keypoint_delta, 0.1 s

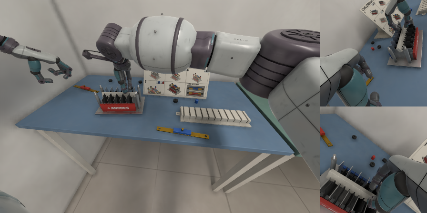R -185 298 498, -3 100 -7, -5 7 100, 19, tips 22 39 153, 30 78 154, 6 79 154. L -514 253 499, 0 100 0, -72 1 -69, 25, tips 24 -27 133, 25 -90 135, 9 -55 93. Camera 418, 0 65 76, 100 0 0

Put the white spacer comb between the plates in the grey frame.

R500505500500500496499501505t500498500i500500500m500499500 L500500500497500498504500504t500500500i500500500m500500500
